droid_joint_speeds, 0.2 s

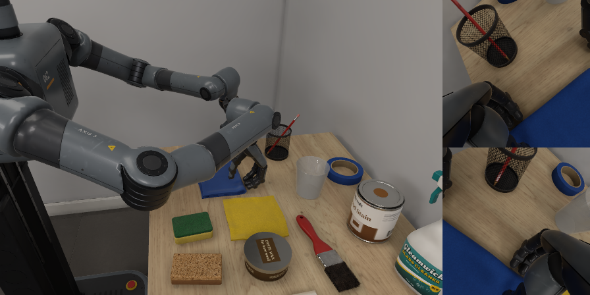R joints 59 35 -55 72 -119 82 -139, 571 -54 35, -46 -2 -89, 89 2 -46, 34, tips 17 21 124, 26 72 124, 6 72 125, -15 72 121. L joints 41 39 -45 96 49 -92 51, 564 137 32, -48 -1 -88, -88 -2 48, 34, tips 17 -21 124, 26 -72 125, 6 -72 124, -15 -72 121. Torso joints 730. Camera 392 -789 642, 14 82 -55, 99 -16 0

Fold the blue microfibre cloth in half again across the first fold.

[0.02, 0.00, 0.15, 0.02, -0.03, 0.15, -0.05, 0.64, 0.000, 0.000, 0.000, 0.000, 0.000, 0.000, 0.000, 0.000, 0.000, 0.000, 0.000, 0.000, 0.09, 0.02, 0.06, 0.05, 0.07, -0.11, -0.03, 0.64, 0.000, 0.000, 0.000, 0.000, 0.000, 0.000, 0.000, 0.000, 0.000, 0.000, 0.000, 0.000, -0.003]
